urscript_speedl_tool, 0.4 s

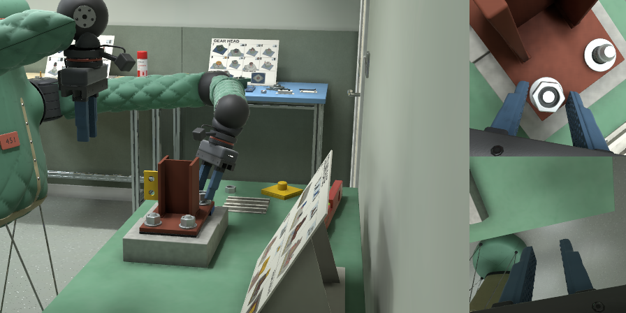R -264 267 1221, 0 100 0, -15 0 -99, 28. L -67 501 1625, -31 93 -20, -55 0 84, 43. Camera 602, 0 24 97, 100 -2 0

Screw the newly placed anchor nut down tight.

speedl(in_tool([0.000, 0.000, 0.000, 0.00, 0.00, 0.00]), a=5) # right
rq_move(190) # right
speedl(in_tool([0.000, 0.004, -0.001, 0.27, -0.01, -0.71]), a=5) # left
rq_move(156) # left
